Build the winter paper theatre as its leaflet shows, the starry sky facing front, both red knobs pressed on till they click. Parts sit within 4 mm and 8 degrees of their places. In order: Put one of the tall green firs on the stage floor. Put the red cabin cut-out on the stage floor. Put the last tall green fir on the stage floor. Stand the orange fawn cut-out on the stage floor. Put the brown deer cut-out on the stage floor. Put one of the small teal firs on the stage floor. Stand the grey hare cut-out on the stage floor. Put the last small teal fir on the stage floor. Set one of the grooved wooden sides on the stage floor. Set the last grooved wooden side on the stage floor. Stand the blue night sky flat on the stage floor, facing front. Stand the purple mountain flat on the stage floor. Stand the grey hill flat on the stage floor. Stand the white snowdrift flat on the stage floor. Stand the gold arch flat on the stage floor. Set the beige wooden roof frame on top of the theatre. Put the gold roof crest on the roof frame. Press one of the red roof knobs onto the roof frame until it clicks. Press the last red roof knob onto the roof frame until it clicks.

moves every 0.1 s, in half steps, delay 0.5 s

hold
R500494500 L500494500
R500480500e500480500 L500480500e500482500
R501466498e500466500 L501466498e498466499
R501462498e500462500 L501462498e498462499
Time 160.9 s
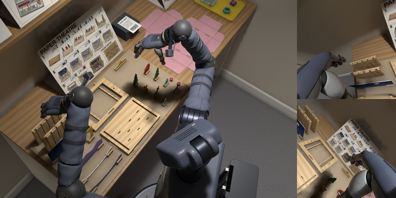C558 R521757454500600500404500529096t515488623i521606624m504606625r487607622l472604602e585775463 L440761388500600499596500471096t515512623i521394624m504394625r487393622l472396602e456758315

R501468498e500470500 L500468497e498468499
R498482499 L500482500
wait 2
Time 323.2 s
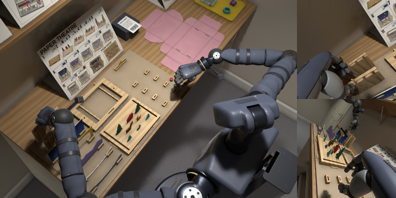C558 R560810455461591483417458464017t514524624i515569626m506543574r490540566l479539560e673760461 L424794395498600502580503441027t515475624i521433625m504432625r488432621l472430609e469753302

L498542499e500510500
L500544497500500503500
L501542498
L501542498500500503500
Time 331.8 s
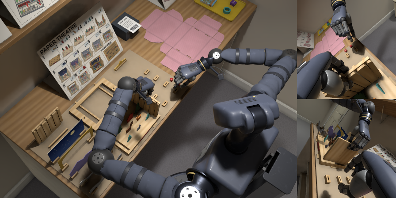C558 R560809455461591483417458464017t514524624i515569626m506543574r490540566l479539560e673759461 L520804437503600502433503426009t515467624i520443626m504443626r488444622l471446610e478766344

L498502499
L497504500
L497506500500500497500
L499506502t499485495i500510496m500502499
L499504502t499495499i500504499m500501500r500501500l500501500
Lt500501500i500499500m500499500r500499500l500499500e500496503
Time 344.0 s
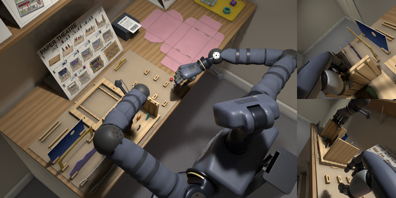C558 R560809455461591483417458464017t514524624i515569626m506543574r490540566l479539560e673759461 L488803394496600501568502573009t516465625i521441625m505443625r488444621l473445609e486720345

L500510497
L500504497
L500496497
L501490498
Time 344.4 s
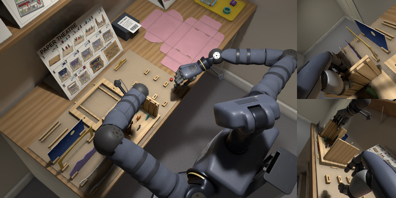C558 R560809455461591483417458464017t514524624i515569626m506543574r490540566l479539560e673759461 L488803394497600500569502573009t515465625i521441625m505443625r488444621l473445609e486720345

L502486501499500502500
L508488506495500509500
L513492513490502515500
L513494516489502517500e534492544
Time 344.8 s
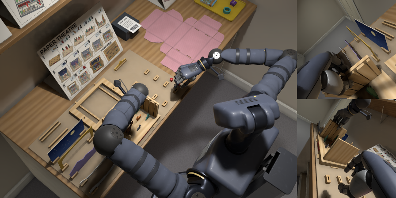C558 R560809455461591483417458464017t514524624i515569626m506543574r490540566l479539560e673759461 L488803394497600500568502573009t515465625i521441625m505442625r488444622l473445609e486720345

L511496515489502517500
L509496508
hold
Lt499479492i499510497
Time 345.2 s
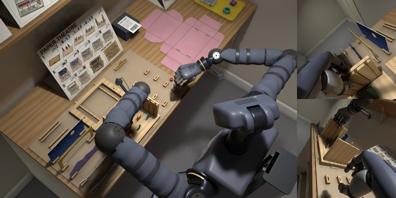C558 R560809455461591483417458464017t514524624i515569626m506543574r490540566l479539560e673759461 L489800394493600497568507573009t515466625i521441625m505442625r488443622l473445609e488719346

L498500499
hold
hold
L502508501499500504500
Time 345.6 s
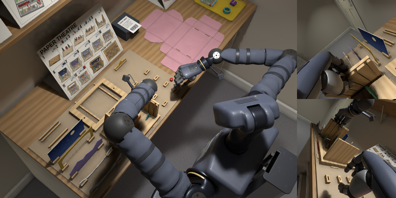C558 R560809455461591483417458464017t514524624i515569626m506543574r490540566l479539560e673760461 L491800397484598491568518571009t515466625i521441625m505442625r488443622l473445609e494718354

L502516504501498506500
L503512505
L503506505
L505502504
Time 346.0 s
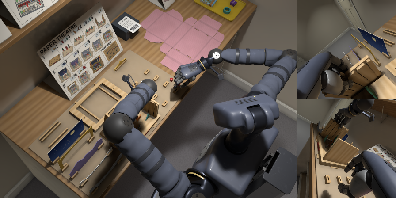C558 R560809455461591483417458464017t514524624i515569626m506543574r490540566l479539560e673760461 L491800397484598491568518571009t515465625i520441625m505442625r488443622l473445609e494718354

L503500503
L498500496505500497500
L493500486512500492500
L489500478515500489500
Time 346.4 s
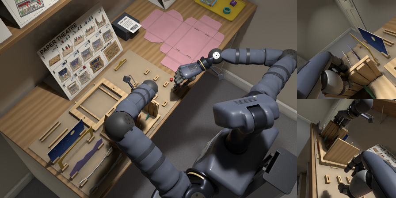C558 R560809455461591483417458464017t514524624i515569626m506543574r490540566l479539560e673760461 L491802398482598491567519572009t515465625i520441625m505442625r488443622l473445609e494720356

L489500475515500489500
L493500481510500491500
L495500488506500492500
L494502495502500494500t500480493i500511496m500508497
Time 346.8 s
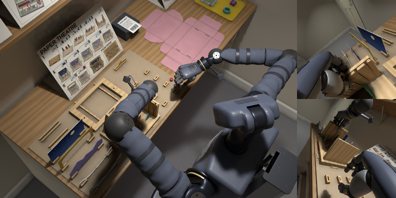C558 R560809455461591483417458464017t514524624i515569626m506543574r490540566l479539560e673760461 L491803398484598493568516572009t515465625i520441625m505442625r488443622l473445609e494720356

L494504501498500496500
L493506502497500495500
L496504502
L499502502498500499500
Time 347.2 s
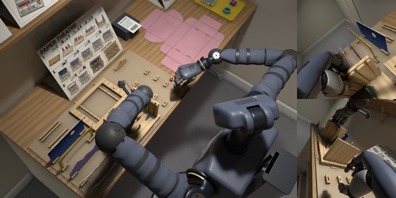C558 R560809455461591483417458464017t514524624i515569626m506543574r490540566l479539560e673760461 L490803393491600503568504573009t515465625i520441625m505442625r488443622l473445609e488719346

L500500500
hold
hold
L500502500
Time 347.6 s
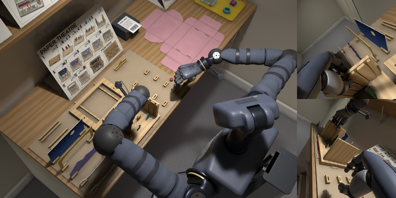C558 R560809455461591483417458464017t514524624i515569626m506543574r490540566l479539560e673760461 L488804393495600502568502573009t515465625i521441625m504443626r488443622l473445609e486720345

L499506502
L499508502498500499500
L497508500t500484495i499508497m500506497r500501500
Lt500495498i500503499m500502499r500501500
Lt500501500i500499500m500499500r500499500l500499500
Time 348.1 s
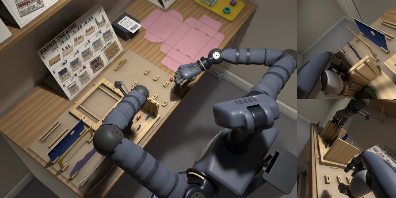C558 R560809455461591483417458464017t514524624i515569626m506543574r490540566l479539560e673760461 L488804394496600502568502573009t515465625i521441625m504443626r488443622l473445609e486720345

L500502500t500502500i500498500m500498500r500497500l500497500
Lt500502500i500496500m500496500r500496500l500496500
Lt500504500i500496500m500496500r500495500l500495500
Lt500507499i500492500m500492500r500491500l500490500
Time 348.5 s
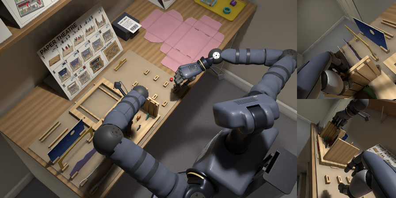C558 R560809455461591483417458464017t514524624i515569626m506543574r490540566l479539560e673760461 L488806394496600501568502573009t515466625i521441625m504443626r488443622l473445609e486721346

Li500495500
Lt500503500l500492500
hold
L500496500
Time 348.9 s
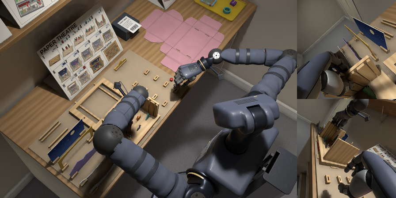C558 R560809455461591483417458464017t514524624i515569626m506543574r490540566l479539560e673760461 L488806394496600501568502573014t515468625i521439625m504440626r488441622l473443609e486722346

L500474500
L500450500
L501438498e511464483
L500442497
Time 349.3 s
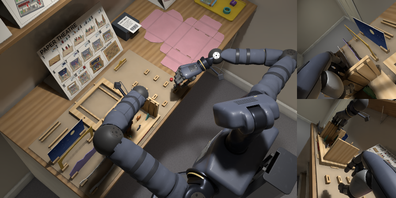C558 R560809455461591483417458464017t514524624i515569626m506543574r490540566l479539560e673760461 L488806394496600501568502573028t515475624i521432625m504433626r488432622l473432609e486722346

L500466500
L500490500
hold
hold
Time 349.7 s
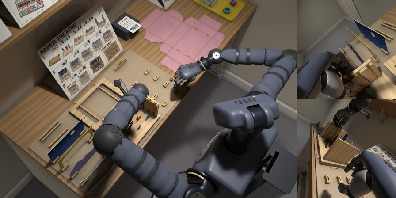C558 R560809455461591483417458464017t514524624i515569626m506543574r490540566l479539560e673760461 L488801394496600501568502573028t515475625i521432625m504432626r488432622l473430609e487719344

L500500500
Lt500504500i500494501m500498500r500501499
Lt500515502i501483503m500488502r500512493l501505499
Lt500528501i502471501m501475502r501523477l505522488
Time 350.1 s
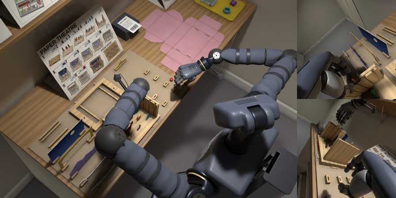C558 R560809455461591483417458464017t514524624i515569626m506543574r490540566l479539560e673759461 L488793394496600501568502573028t515475625i521432625m504432626r488432622l473430609e488714342

Lt500531498i503472498m502469500r502525458l507531469
Lt500522496i502481496m502475498r502514455l503521459
Lr501504475l501507466
hold
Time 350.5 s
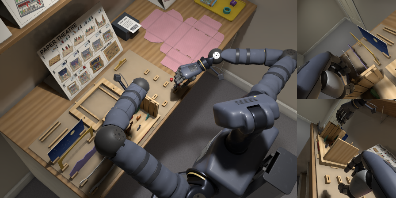C558 R560809455461591483417458464017t514524624i515569626m506543574r490540566l479539560e673759461 L488793394496600501568502573029t515475625i521431626m504432626r488432621l473430609e488714342

Lr500500498
L497500500500502500500t500496501i500504501m500503499r500499496l500500498
L484502497500516500500t500488501i500512501m500511499
L468504494500530500500t500488501i500513501m500511500
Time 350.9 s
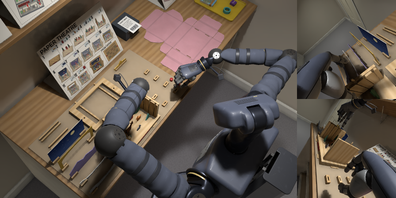C558 R560809455461591483417458464017t514524624i515569626m506543574r490540566l479539560e673759461 L488793394496600501568502573095t515508624i524397625m506399627r490461578l479462578e488714342

L458506494500536500500t500487500i500511499m500513500
L453508494500538500500t500488500i500511500m500512500
L451508493500538500500t500487500i500511500m500512500
L450508492500538500500t500487500i500513500m500512500e485500456
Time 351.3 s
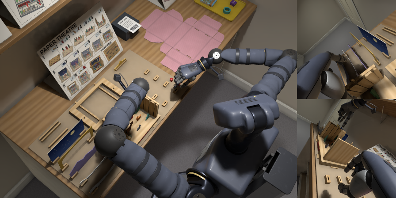C558 R560809455461591483417458464017t514524624i515569626m506543574r490540566l479539560e673759461 L488793394496600501569502572096t515511623i524396625m506395625r490460568l479461560e488714342

L448506493500538500500t500489500i500512500m500512500
L448506493500538500500t500490500i500512500m500512500
L448508493500538500500t500491500i500512500m500512500
L448510493500536500500t500491500i500506500m500511500
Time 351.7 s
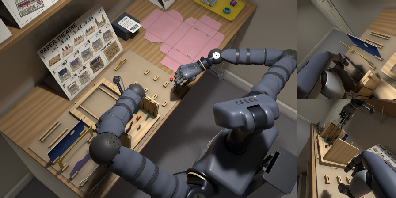C558 R560809455461591483417458464017t514524624i515569626m506543574r490540566l479539560e673759461 L479794393497600501585502552067t515494624i524413625m506412625r490460566l478461560e484715334

L448508493500536500500t501491500i500506500m500505500e478530445
L448508493499538502500t501496500m500504500e478536442
L447508492499538502500i500501500m500501500
L447508492500536500500t500496499i499503499m500504499r500500499l501499499
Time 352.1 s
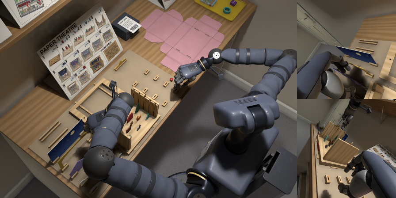C558 R560809455461591483417458464017t514524624i515569626m506543574r490540566l479539560e673759461 L468796391498600502597502525037t515480624i524428626m506427625r490460566l478461560e481716324

L448506493500536500500t500498500i500501500m500501500r499500500l501500500
L450506495500538500500t500495499i500503499m500502499r500500499e488538451
L451508493500538500500t500500501i500499500m500499500r500500501e490538455
L450508492500538500500t500501500i500499500
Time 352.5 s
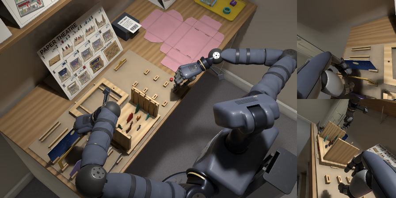C558 R560809455461591483417458464017t514524624i515569626m506543574r490540566l479539560e673759461 L456798390499600501600501497018t515470625i524437626m506437625r490460566l478461560e476722312

L455506494500538500500
L465506495500534500500
L480502496502520501500
hold
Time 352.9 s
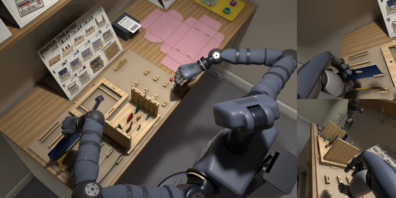C558 R560809455461591483417458464017t514524624i515569626m506543574r490540566l479539560e673759461 L445799389500600500595501468013t515467624i524439625m506440625r490460566l479461560e474729302

hold
L502500501500500500500
hold
L500502500
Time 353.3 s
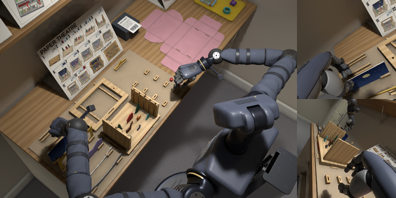C558 R560809455461591483417458464017t514524624i515569626m506543574r490540566l479539560e673759461 L435801387500600500581500442014t515468624i524439625m506439625r490460567l479461560e473734295

L500518500
L501536498
L500542500
L500540500498500499500
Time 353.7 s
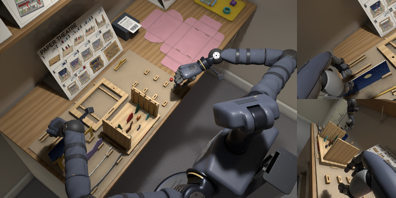C558 R560809455461591483417458464017t514524624i515569626m506543574r490540566l479539560e673759461 L435801387500600500581500441014t515468624i524439625m506439625r490460567l479461560e473734295

L500524500
hold
hold
Lt500497500i500503500m500503500
